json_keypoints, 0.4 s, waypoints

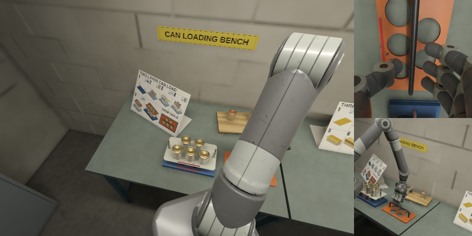R 289 -375 116, -1 0 -100, -87 49 1, 30, tips 0 -28 176, 30 25 178, 0 25 178, -30 25 178. Base. Camera 14 135 927, 62 -18 -76, -28 -96 0
{"arm": {"points": [289.5, -375.3, 235.8, 310.2, -387.0, 115.6, 266.9, -362.8, 116.0], "thumb": [0.0, -27.8, 176.0], "index": [30.3, 25.1, 178.3], "middle": [0.0, 25.2, 178.2], "ring": [-30.3, 25.0, 177.6]}, "base": [0.0, 0.0, 0.000]}

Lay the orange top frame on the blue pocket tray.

{"arm": {"points": [289.4, -375.2, 230.8, 309.7, -386.9, 110.6, 267.8, -363.5, 110.9], "thumb": [0.0, -25.8, 175.0], "index": [30.3, 23.1, 177.3], "middle": [0.0, 24.2, 177.2], "ring": [-30.3, 25.4, 177.7]}}
